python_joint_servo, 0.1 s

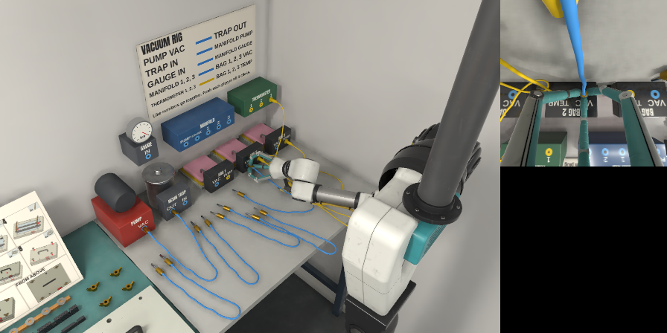R joints 7 30 -20 79 -11 -21 -12, 703 -394 34, 88 -6 -46, 29 85 45, 9, tips 0 -12 196, 11 6 198, -7 5 196. Torso joints 533. Base. Camera -149 555 1101, 51 -57 -64, -74 -67 0
arm.servo_j([0.123, 0.521, -0.356, 1.383, -0.190, -0.370, -0.216])
arm.gripper.move(0.009)
arm.move_thumb(0.000, -0.012, 0.196)
arm.move_index(0.011, 0.006, 0.198)
arm.move_middle(-0.007, 0.005, 0.196)
torso.move(0.533)
base.move(0.000, 0.000, 0.000)

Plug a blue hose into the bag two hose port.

arm.servo_j([0.128, 0.521, -0.359, 1.377, -0.188, -0.373, -0.217])
arm.gripper.move(0.029)
arm.move_thumb(0.000, 0.011, 0.187)
arm.move_index(-0.022, -0.013, 0.181)
arm.move_middle(0.023, -0.013, 0.180)
